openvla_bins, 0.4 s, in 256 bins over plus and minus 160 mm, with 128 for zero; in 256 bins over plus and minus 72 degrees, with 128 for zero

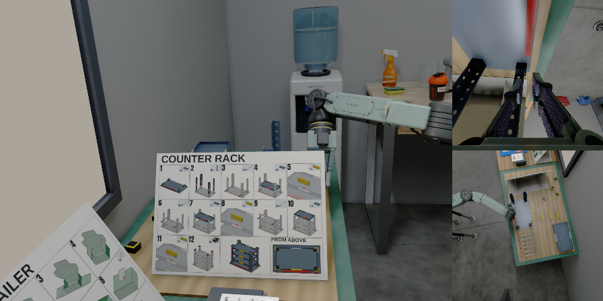R 278 90 1214, -5 97 -23, 99 2 -12, 18. Base. Camera 627, -7 -94 -33

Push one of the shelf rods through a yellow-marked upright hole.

178 104 170 148 81 148 51 128 128 128
